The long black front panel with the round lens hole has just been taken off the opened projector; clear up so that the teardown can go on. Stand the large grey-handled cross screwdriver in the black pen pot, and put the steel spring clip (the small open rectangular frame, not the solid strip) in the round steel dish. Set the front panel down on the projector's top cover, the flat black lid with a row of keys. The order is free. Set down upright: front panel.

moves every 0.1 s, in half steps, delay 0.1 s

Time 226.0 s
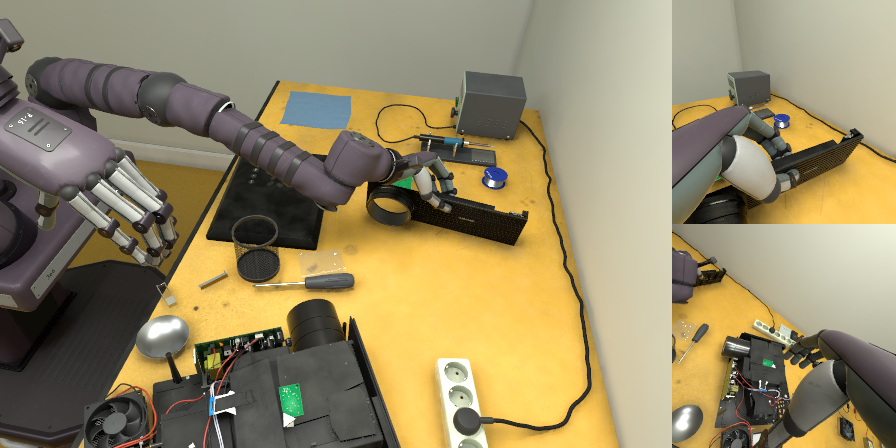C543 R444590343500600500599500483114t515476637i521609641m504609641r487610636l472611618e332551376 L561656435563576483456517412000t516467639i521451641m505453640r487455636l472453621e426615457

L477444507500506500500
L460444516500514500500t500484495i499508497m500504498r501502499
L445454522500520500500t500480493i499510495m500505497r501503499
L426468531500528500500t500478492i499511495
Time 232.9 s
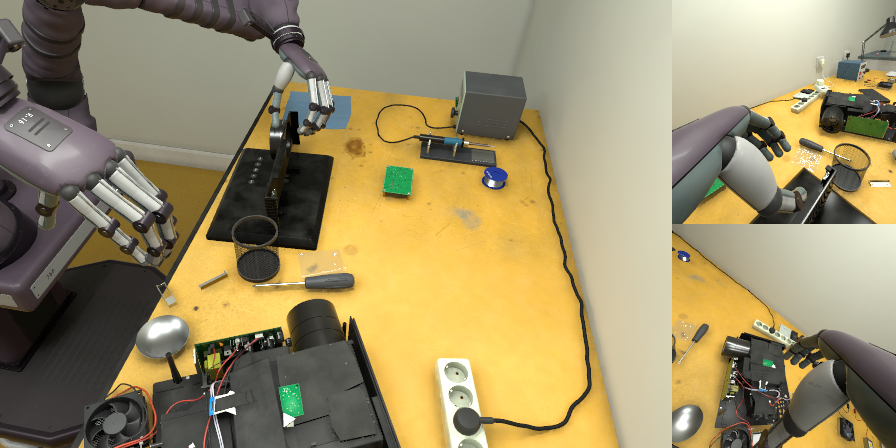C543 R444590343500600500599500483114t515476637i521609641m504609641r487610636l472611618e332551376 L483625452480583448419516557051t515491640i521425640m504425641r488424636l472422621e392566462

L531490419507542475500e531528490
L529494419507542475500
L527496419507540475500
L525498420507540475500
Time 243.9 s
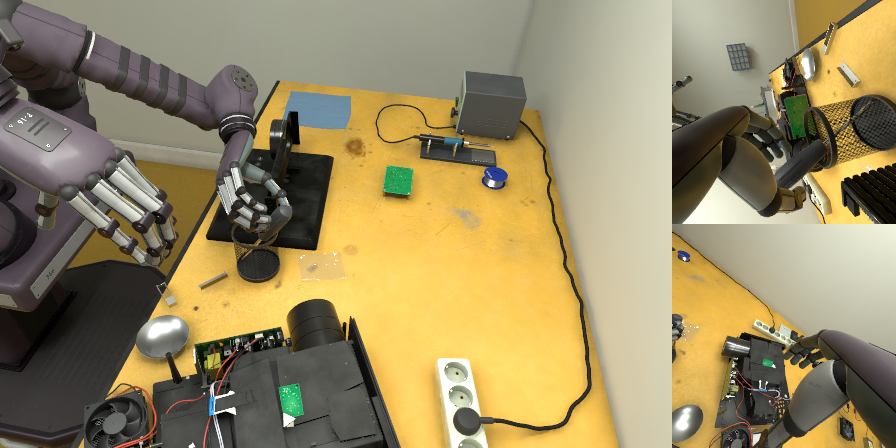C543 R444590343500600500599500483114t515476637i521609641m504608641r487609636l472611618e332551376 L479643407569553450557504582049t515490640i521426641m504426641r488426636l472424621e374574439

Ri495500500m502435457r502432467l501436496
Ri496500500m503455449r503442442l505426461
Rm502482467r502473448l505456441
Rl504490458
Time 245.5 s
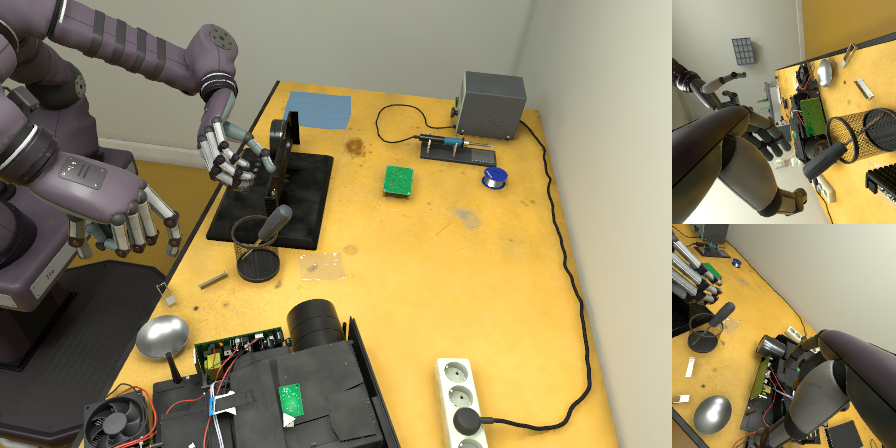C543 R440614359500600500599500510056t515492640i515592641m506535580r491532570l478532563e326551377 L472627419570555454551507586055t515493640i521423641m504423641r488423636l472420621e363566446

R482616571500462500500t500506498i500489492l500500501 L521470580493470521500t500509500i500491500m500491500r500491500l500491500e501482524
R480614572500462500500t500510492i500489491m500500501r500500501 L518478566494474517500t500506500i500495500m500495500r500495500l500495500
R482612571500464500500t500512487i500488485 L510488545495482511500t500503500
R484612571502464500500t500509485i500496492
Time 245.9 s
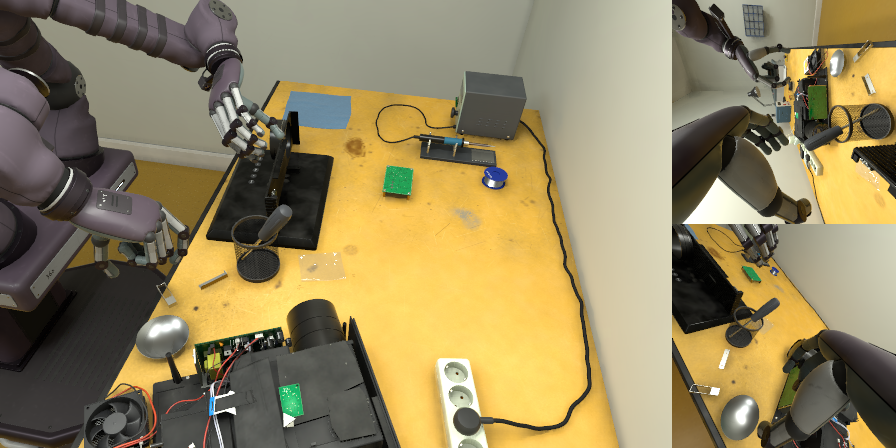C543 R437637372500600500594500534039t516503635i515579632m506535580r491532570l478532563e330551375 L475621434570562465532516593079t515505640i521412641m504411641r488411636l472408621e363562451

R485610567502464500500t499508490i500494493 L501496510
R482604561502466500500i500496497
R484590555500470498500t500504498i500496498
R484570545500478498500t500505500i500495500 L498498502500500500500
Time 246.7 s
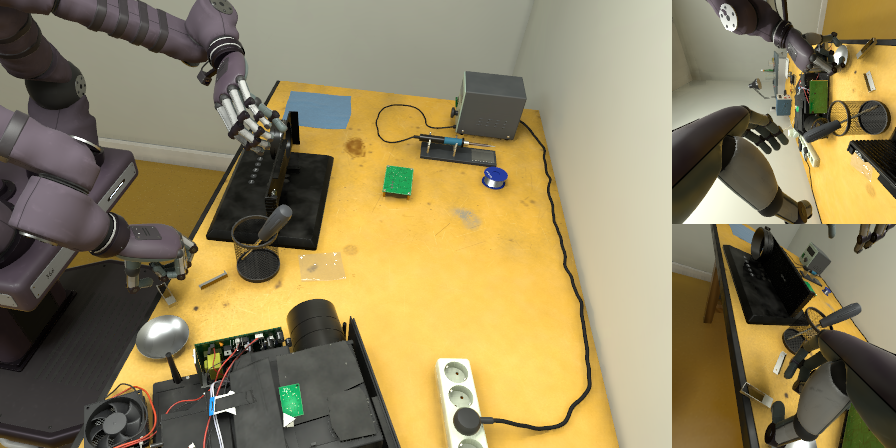C543 R433664388501600500580500560017t515518621i516566621m506535579r491532569l478532562e343552373 L476621436570563466529517594079t515505640i521411641m504411641r488410636l472408621e364562451

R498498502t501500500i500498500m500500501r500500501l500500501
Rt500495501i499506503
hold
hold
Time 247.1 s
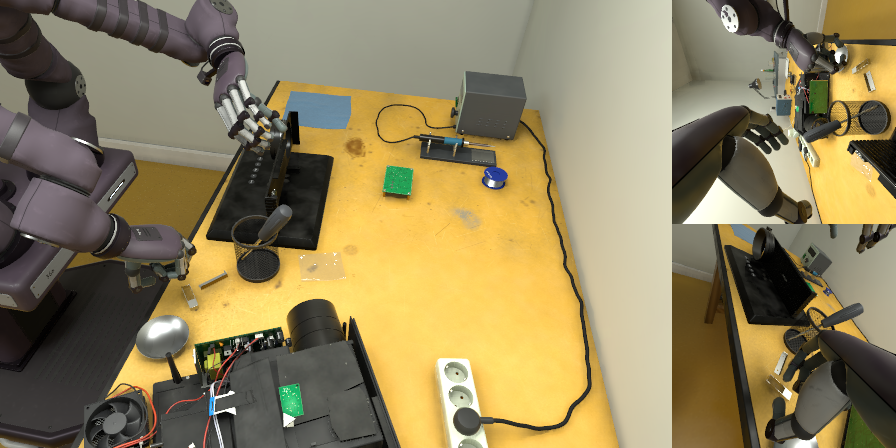C543 R433664388501600500580499561016t516519621i516564622m506535580r491532570l478532562e344552373 L476621436570563466529517594079t515505640i521411641m504411641r488410636l472408621e364562451

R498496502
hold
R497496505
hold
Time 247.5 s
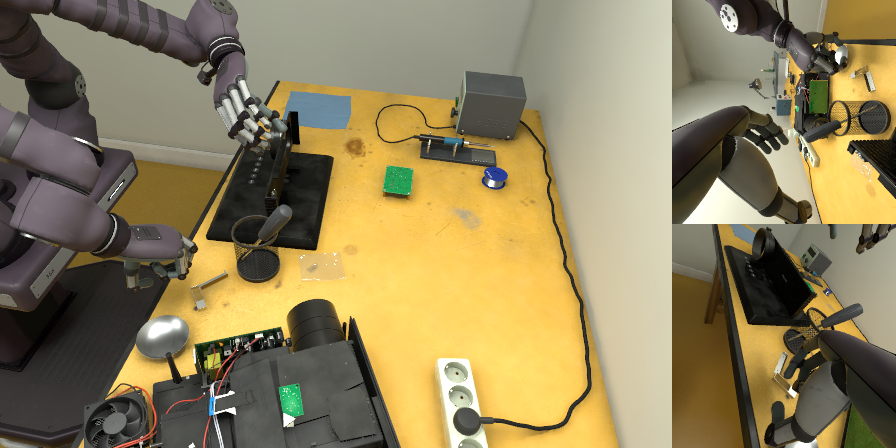C543 R433664388501600500580499560018t515518621i515566623m506535580r491532570l478532563e343552373 L476621436570563466529517594079t515505640i521411641m504411641r488410636l472408621e364562451

R498498502
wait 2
R512500500500506500500
R526504498500512500500
R546512495500518500500
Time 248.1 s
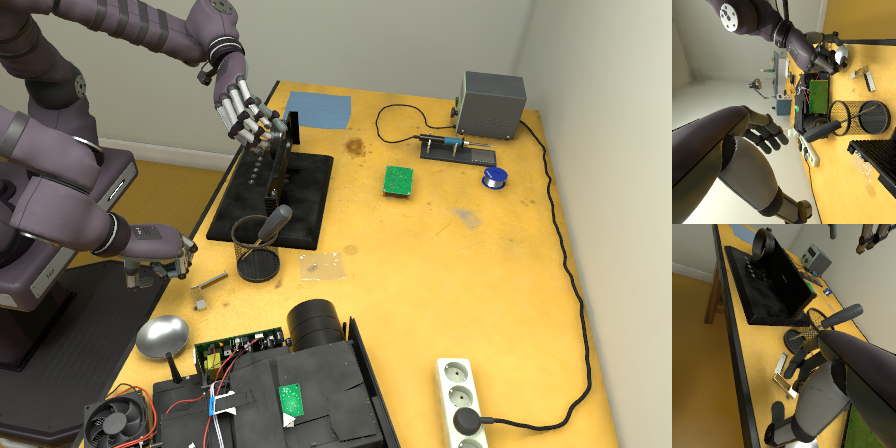C543 R433664388501600500580499560018t515518621i515566623m506535580r491532570l478532563e344552373 L476621436570563466529517594079t515505640i521411641m504411641r488410636l472408621e364562451

R556520494500524500500
R554532496500524500500
R546540499500520500500t500501500
R530548500500514498500
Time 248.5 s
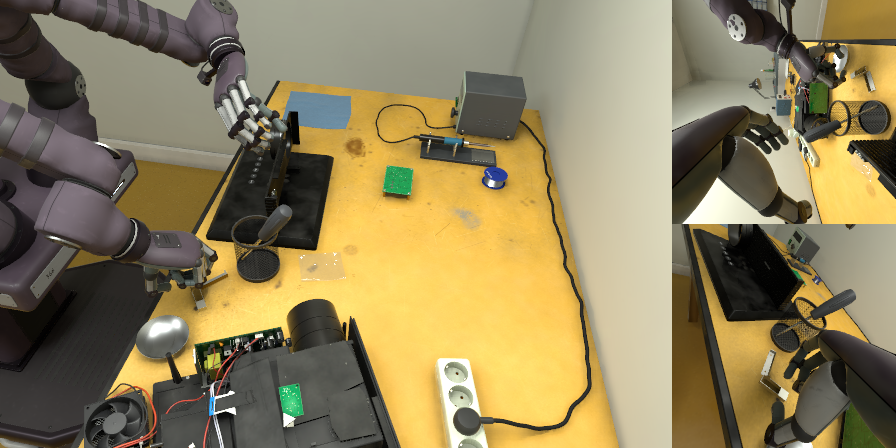C543 R442667387500600501587500550018t515518621i515566623m506535580r491532570l478532563e352553373 L476621436570563466529517594079t515505640i521411641m504411641r488410636l472408621e364562451

R518550501
R508540501
R502528502
hold
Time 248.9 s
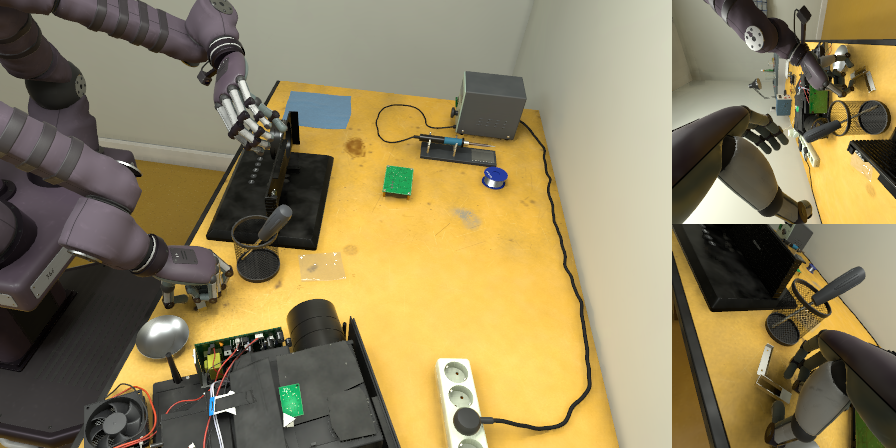C543 R447676387500600501590499544017t515518621i515566623m506535580r491532570l478532563e361556373 L476621436570563466529517594079t515505640i521411641m504411641r488410636l472408621e363562451

hold
R498500502
Rt500505500i500495500
hold
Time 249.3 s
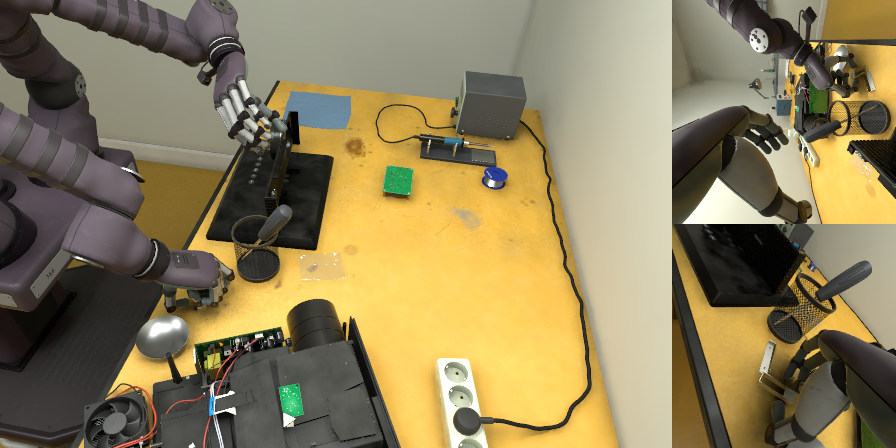C543 R447677387501600501590499544017t515519621i515566623m506535580r491532570l478532563e362556372 L476621436570563466529517594079t515505640i521411641m504411641r488410636l472408621e363562451

Ri501495500
Ri501495500
Rt501501500i501495500
Rt501502500i500495500
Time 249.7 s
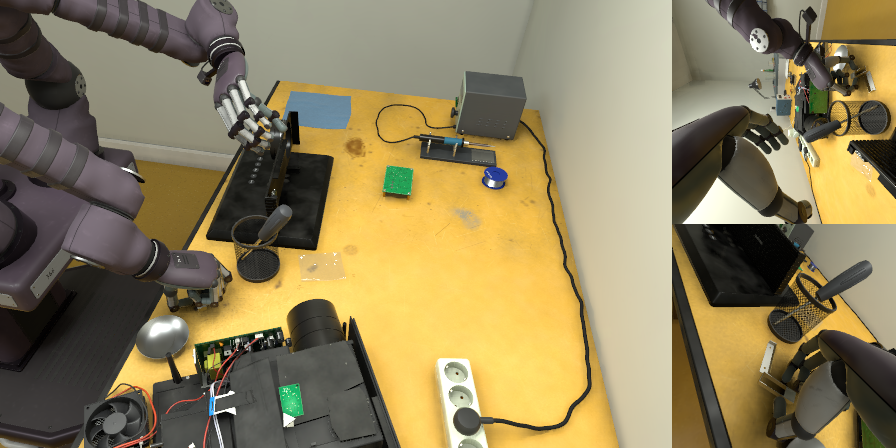C543 R447677387501600501590499544008t516524621i517558623m506535580r491532570l478532563e362556372 L476621436570563466529517594079t515505640i521411641m504411641r488410636l472408621e364562451

Rt501503500i500495500
Rt500504500i500495500
Ri500494500
Rt499500500i500499499
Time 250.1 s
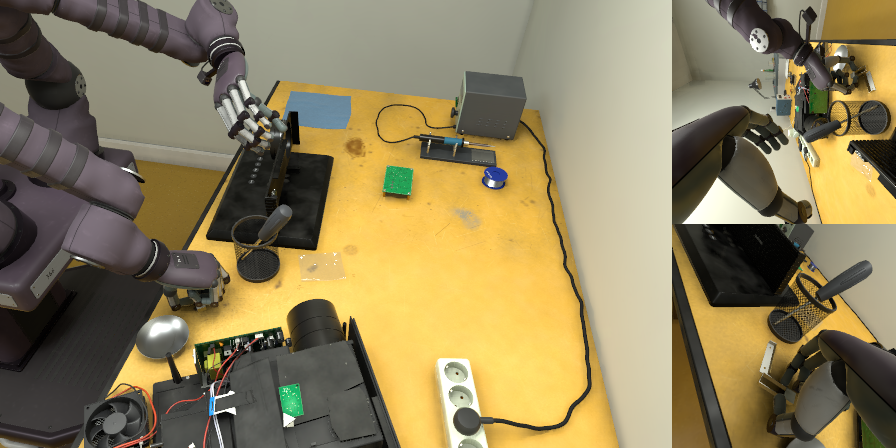C543 R447677387501600501590499544002t516527622i517554624m507535579r491532570l478532563e362556372 L476621436570563466529517594079t515505640i521411641m504411641r488410636l472408621e364562451

Rt500501499i501497497m500500499r500500499l500500499
Rt500504498i501495496m500500497r500500496l500500497
Rt501505498i501494497m500500496
Rm500500496r500500496l500501497
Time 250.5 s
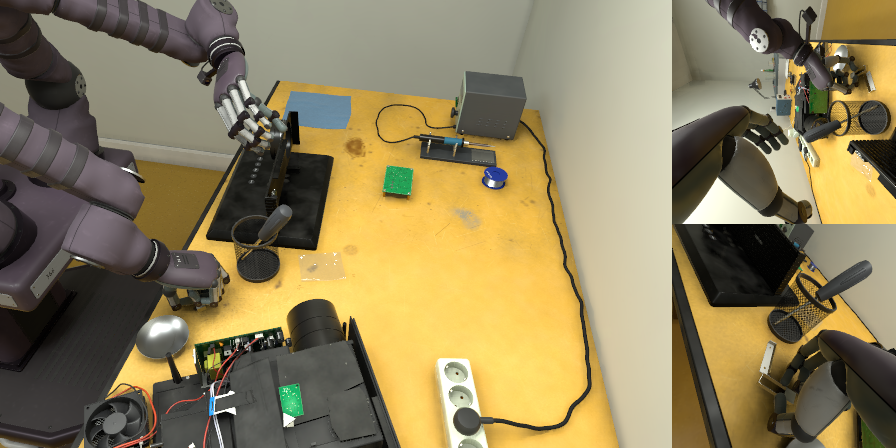C543 R447677387501600501590499544001t516528621i517554623m507535576r491532567l478532560e362556372 L476621436570563466529517594079t515505640i521411641m504411641r488410636l472408621e364562451

Rt500505499i501493497m500500496r500501496l500501497
Rm500500496l500501497
Rt500505498m500500496r500501497l500501497
Rm500500496r500501497l500501497
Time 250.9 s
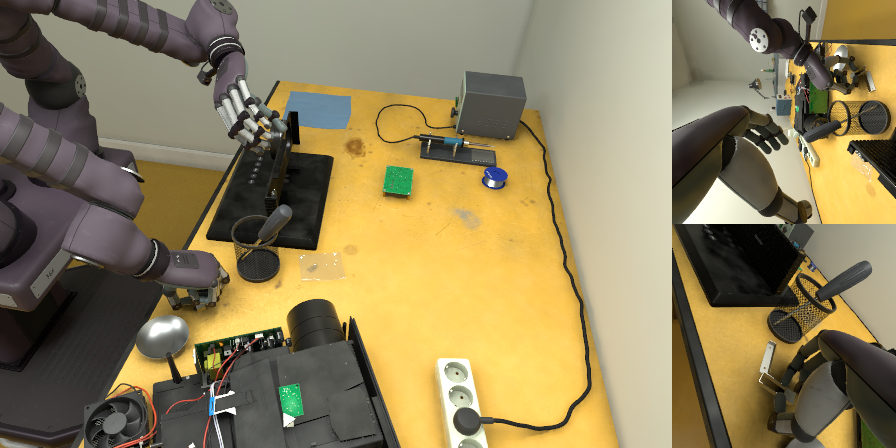C543 R447677387501600501590499544001t516528622i517554623m507535572r491533563l478533557e362556372 L476621436570563466529517594079t515505640i521411641m504411641r488410636l472408621e364562451

hold
R498494502m500501497r500501497l500501497
R498482502
R497466494
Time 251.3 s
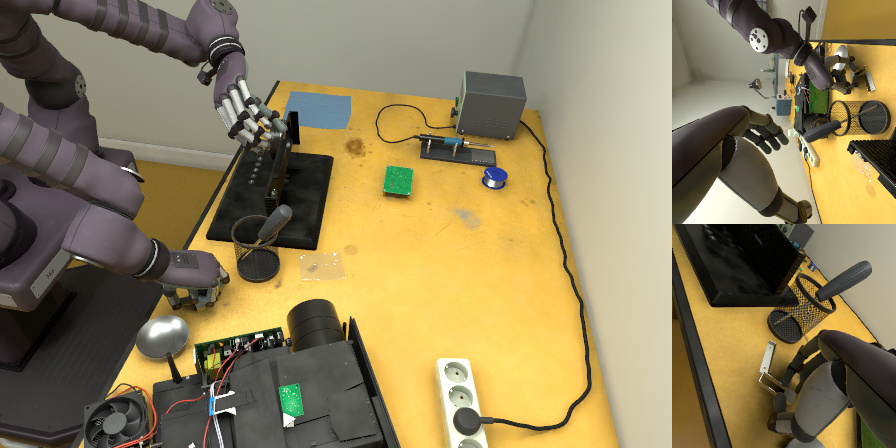C543 R447677387501600501590499544001t517528622i517554623m507536567r491535559l478535552e361556372 L476621436570563466529517594079t515505640i521411641m504411641r488410636l472408621e364562451

R494450483m500502499r500502499l499501499
R484440462
R475438441
R467448424
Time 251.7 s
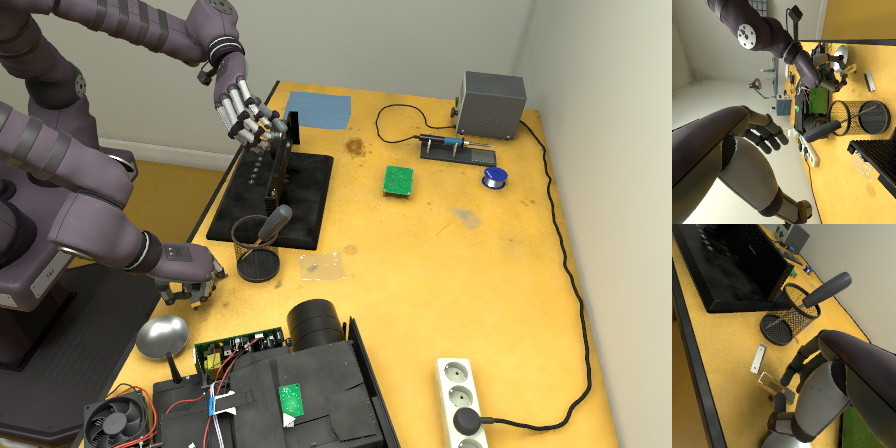C543 R445669383501600501590499544002t517528622i517554623m507537566r491537558l477536552e356554373 L476621436570563466529517594079t515505640i521411641m504411641r488410636l472408621e364562451

R464464416
R466480420500500502500
R472494433
R479500454
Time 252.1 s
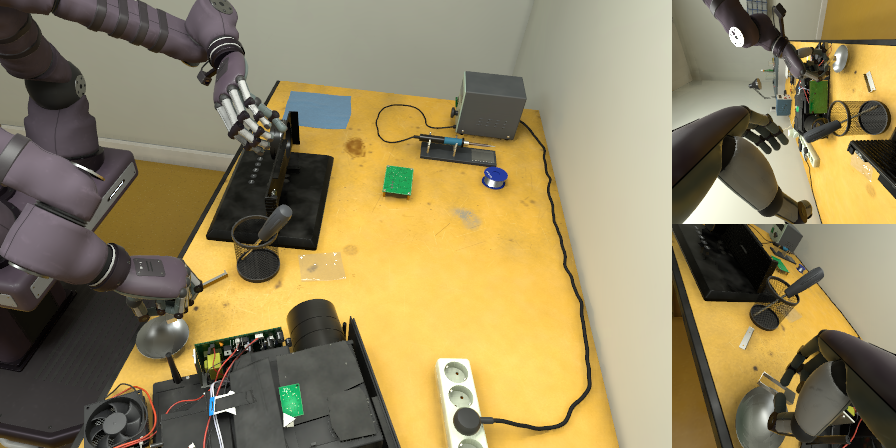C543 R439663368501600501590499544002t517528622i517554623m507538566r491537558l477536552e347553371 L476621436570563466529517594079t515505640i521411641m504411641r488410636l472408621e364562451

R489502477
hold
hold
hold
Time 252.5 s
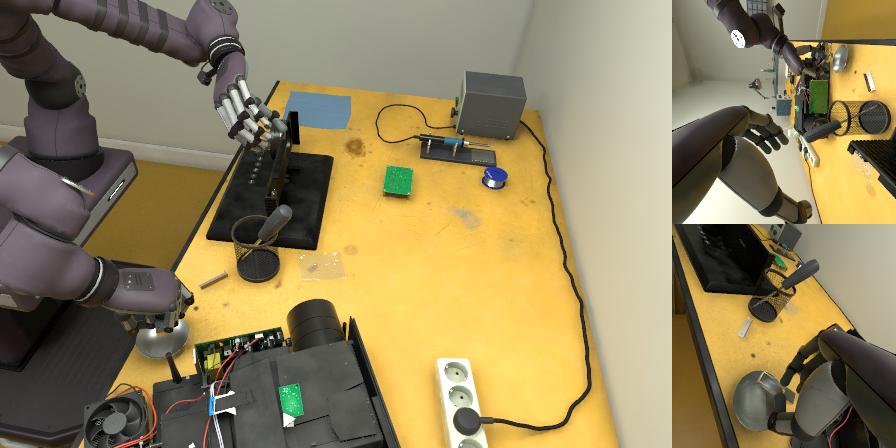C543 R438664365500600501590499544002t517528622i517554623m507538566r491537558l477536552e346553370 L476621436570563466529517594079t515505640i521411641m504411641r488410636l472408621e364562451

R498506500
R496516501
R496528501
R496536503
R496538503
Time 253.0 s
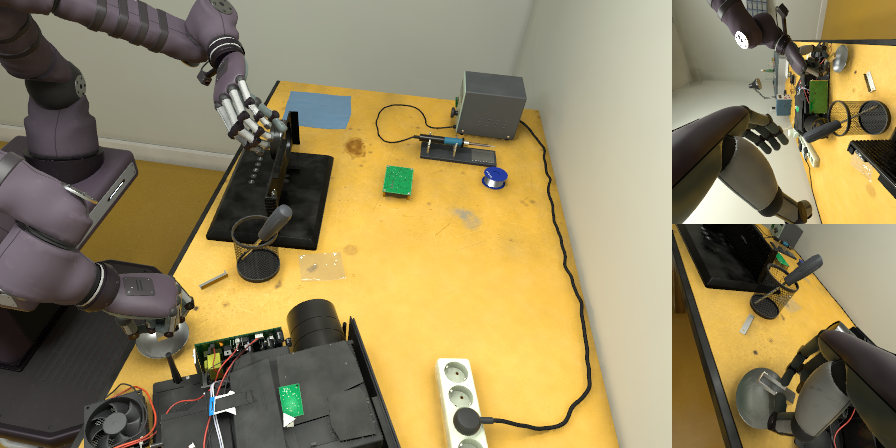C543 R438668365500600501590500544002t517528622i517554623m507538566r491537558l477536552e349554369 L476621436570563466529517594079t515505640i521411641m504411641r488410636l472408621e364562451

R496538503
R498530502
R498520502t500504498i501494497
Rt500501499i500498499
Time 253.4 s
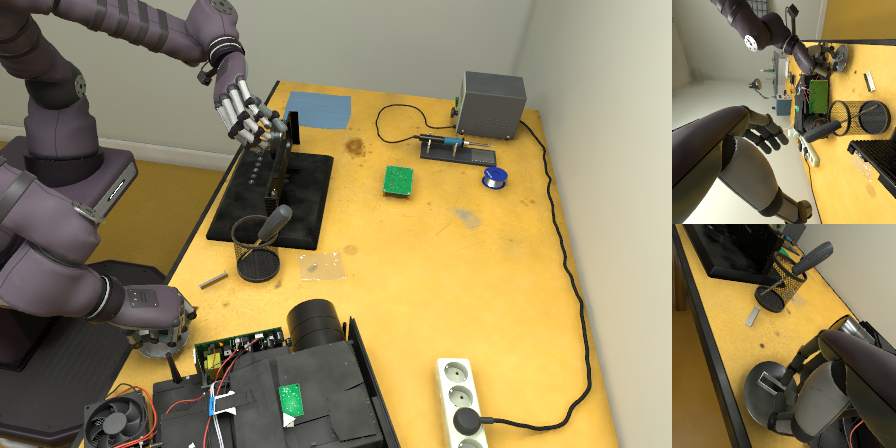C543 R437673365500600501590500544002t517528622i517554623m507538566r491537558l477536552e352555368 L476621436570563466529517594079t515505640i521411641m504411641r488410636l472408621e364562451

R498502500t500499500i500501500
Rt500496500i500503500
Rt499495500i499505500
Rt499497500i499505500m500499503r500498503l500499503
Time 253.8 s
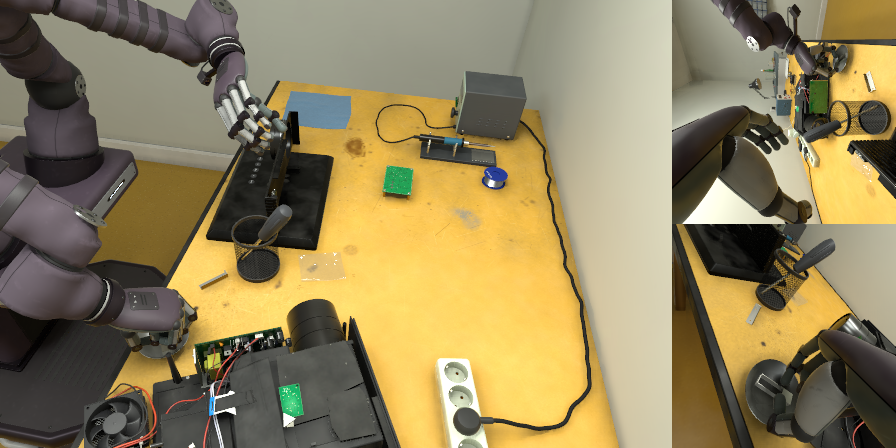C543 R437674365500600501590500544008t516524622i516557623m507538566r491537558l477536552e353556367 L476621436570563466529517594079t515505640i521411641m504411641r488410636l472408621e364562451

Rm500498508r500498506l501498505
R498498502i500501499m500497509r500498506l501498505
Rt500501500m500500507r500499507l500499506
Rm500500505r500498506l500499505
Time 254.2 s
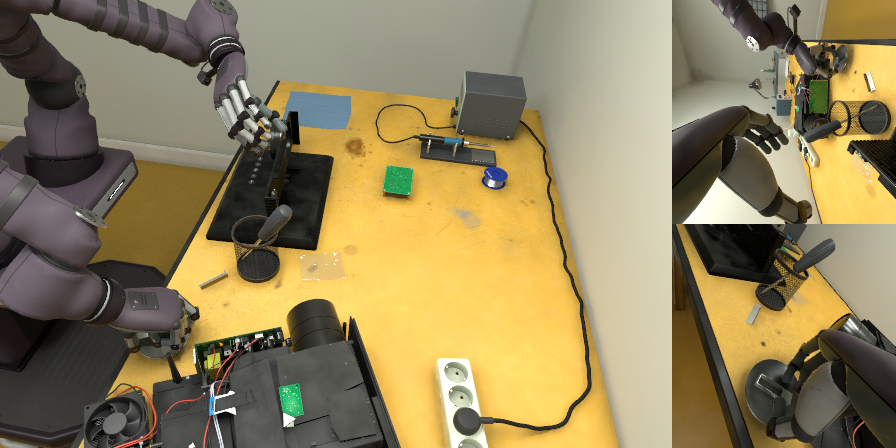C543 R437674365500600501590500544009t515524622i516560623m507535576r491534565l478533558e353556367 L476621436570563466529517594079t515505640i521411641m504411641r488410636l472408621e364562451

Rm500500504l500499504
Rr500499502
Rl500499501
Rr500500501
hold
R498492502
R498480502
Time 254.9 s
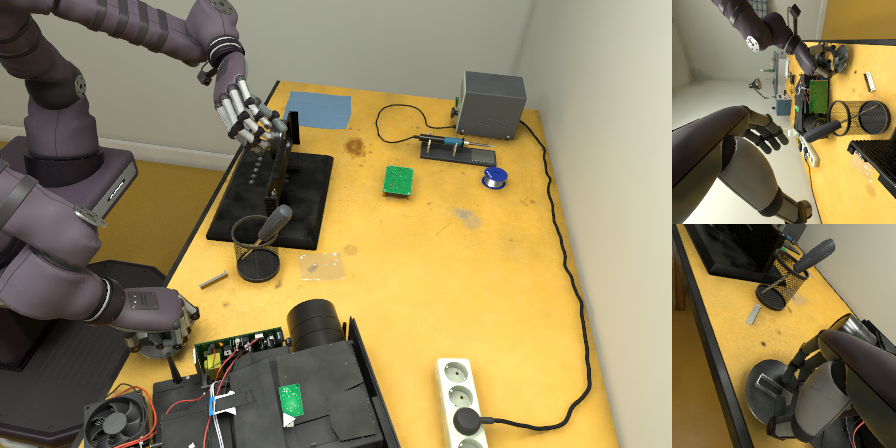C543 R437674365500600501590500544008t516524622i516560623m507535579r491532570l478531562e353556367 L476621436570563466529517594079t515505640i521411641m504411641r488410636l472408621e364562451

R498462502
R496444501
R488428500t499489501i499510500
R477416497
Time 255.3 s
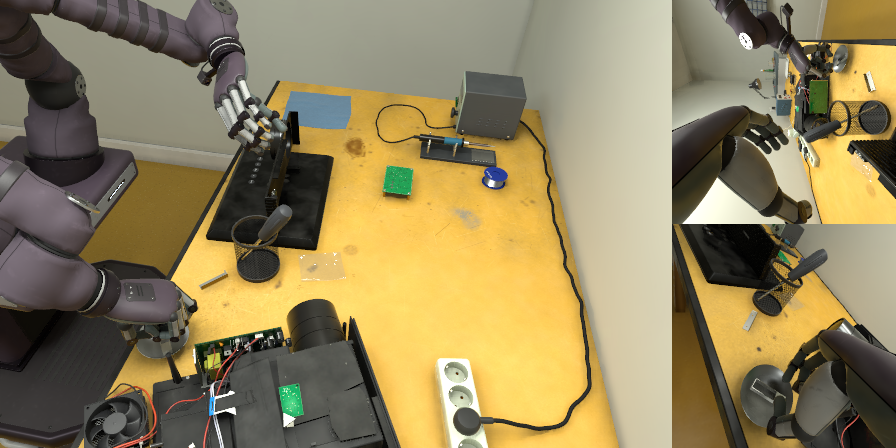C543 R437666365500600501590499544012t515521622i516563623m507535579r491532570l478531562e347554370 L476621436570563466529517594079t515505640i521411641m504411641r488410636l472408621e364562451

R467412495t499493500i499509500
R460414491t500490508i500515515
R458426492t500492506i500510510
R463440493t501488512i501510510
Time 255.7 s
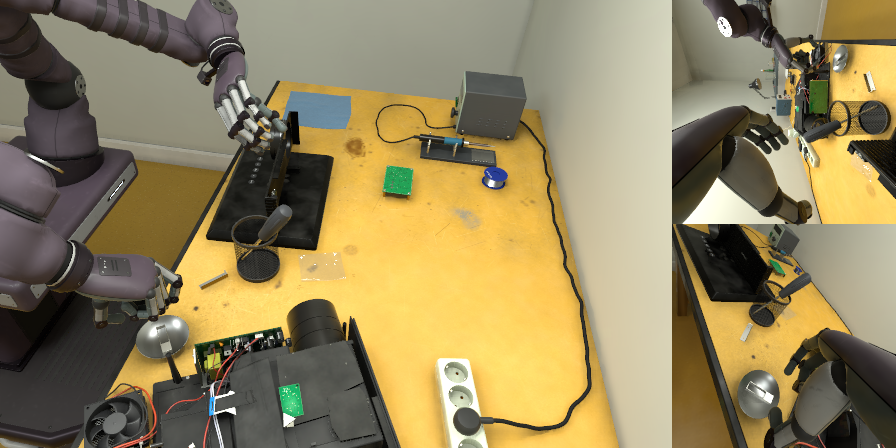C543 R432654364501600501590499544033t515509628i514579633m507535580r491532570l478531562e337552373 L476621436570563466529517594079t515505640i521411641m504411641r488410636l472408621e364562451

R473458496t501489510i500509506
Rt500490508
Rt502495503
hold
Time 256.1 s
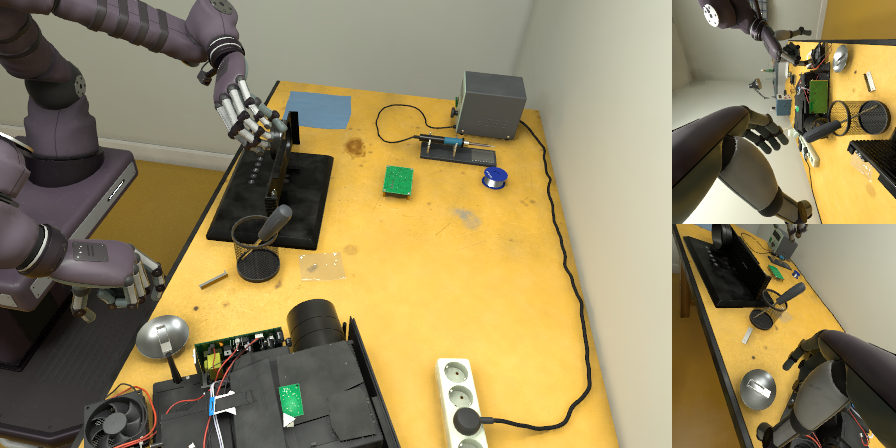C543 R428647363500600501590499544052t515495639i515590640m507535580r491532570l478531562e329551375 L476621436570563466529517594079t515505640i521411641m504411641r488410636l472408621e364562451

Rt501499500
Rt498499500
hold
hold
